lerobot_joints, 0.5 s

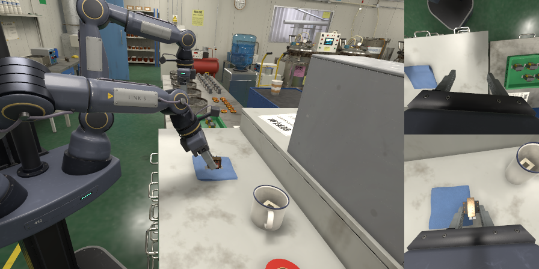R joints -38 67 31 62 -59 51 37, 489 305 78, 39 36 -85, 68 -73 0, 35. L joints 58 -11 4 97 -11 77 -18, 210 510 182, 0 0 -100, -57 82 0, 74. Torso joints 576. Camera 790 -213 456, -50 75 -43, 82 57 6
{"right_j1.pos": -37.7, "right_j2.pos": 66.9, "right_j3.pos": 30.7, "right_j4.pos": 61.7, "right_j5.pos": -59.4, "right_j6.pos": 51.1, "right_j7.pos": 37.2, "right_grip.pos": 32, "left_j1.pos": 57.5, "left_j2.pos": -11.2, "left_j3.pos": 3.5, "left_j4.pos": 97.2, "left_j5.pos": -11.4, "left_j6.pos": 77.5, "left_j7.pos": -18.1, "left_grip.pos": 68, "t1.pos": 575.6}

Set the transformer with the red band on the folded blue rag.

{"right_j1.pos": -44.3, "right_j2.pos": 74.9, "right_j3.pos": 30.9, "right_j4.pos": 53.8, "right_j5.pos": -62.0, "right_j6.pos": 51.4, "right_j7.pos": 40.3, "right_grip.pos": 21, "left_j1.pos": 57.5, "left_j2.pos": -11.2, "left_j3.pos": 3.5, "left_j4.pos": 97.3, "left_j5.pos": -11.4, "left_j6.pos": 77.4, "left_j7.pos": -18.0, "left_grip.pos": 68, "t1.pos": 576.3}
